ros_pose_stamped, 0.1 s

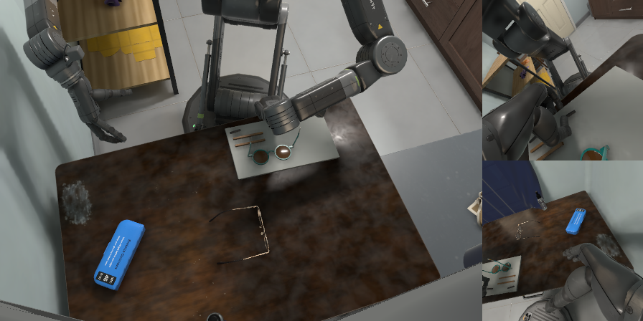R 478 -217 184, -29 68 -68, 93 4 -36, 96, tips 15 -12 123, 21 106 124, 4 106 125, -13 107 122, -28 104 102. L 336 152 28, 0 0 -100, 95 30 0, 7, tips 18 -31 106, 18 -63 108, 6 -43 74, -10 -40 66, -22 -40 60. Base. Camera 966 149 1019, -44 -6 -89, -16 99 1
right_pose: {position: {x: 0.4776, y: -0.2166, z: 0.1842}, orientation: {x: -0.682, y: -0.611, z: -0.130, w: 0.381}}
right_gripper: {position: 0.0960}
right_thumb: {thumb_x: 0.0150, thumb_y: -0.0120, thumb_z: 0.1231}
right_index: {index_x: 0.0211, index_y: 0.1056, index_z: 0.1242}
right_middle: {middle_x: 0.0040, middle_y: 0.1062, middle_z: 0.1253}
right_ring: {ring_x: -0.0125, ring_y: 0.1067, ring_z: 0.1216}
right_little: {little_x: -0.0281, little_y: 0.1044, little_z: 0.1022}
left_pose: {position: {x: 0.3365, y: 0.1518, z: 0.0278}, orientation: {x: -0.590, y: -0.807, z: -0.002, w: 0.001}}
left_gripper: {position: 0.0072}
left_thumb: {thumb_x: 0.0175, thumb_y: -0.0310, thumb_z: 0.1063}
left_index: {index_x: 0.0177, index_y: -0.0629, index_z: 0.1079}
left_middle: {middle_x: 0.0064, middle_y: -0.0434, middle_z: 0.0739}
left_ring: {ring_x: -0.0098, ring_y: -0.0401, ring_z: 0.0661}
left_little: {little_x: -0.0216, little_y: -0.0395, little_z: 0.0595}
base: {forward: 0.0000, left: 0.0000, turn_left: 0.000}

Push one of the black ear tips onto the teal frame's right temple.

right_pose: {position: {x: 0.4778, y: -0.2165, z: 0.1842}, orientation: {x: -0.682, y: -0.611, z: -0.130, w: 0.381}}
right_thumb: {thumb_x: 0.0149, thumb_y: -0.0119, thumb_z: 0.1231}
left_pose: {position: {x: 0.3365, y: 0.1515, z: 0.0272}, orientation: {x: -0.590, y: -0.807, z: 0.001, w: -0.001}}
left_thumb: {thumb_x: 0.0177, thumb_y: -0.0310, thumb_z: 0.1063}
left_index: {index_x: 0.0174, index_y: -0.0624, index_z: 0.1078}
left_middle: {middle_x: 0.0064, middle_y: -0.0435, middle_z: 0.0739}
left_ring: {ring_x: -0.0098, ring_y: -0.0401, ring_z: 0.0668}
left_little: {little_x: -0.0215, little_y: -0.0395, little_z: 0.0596}
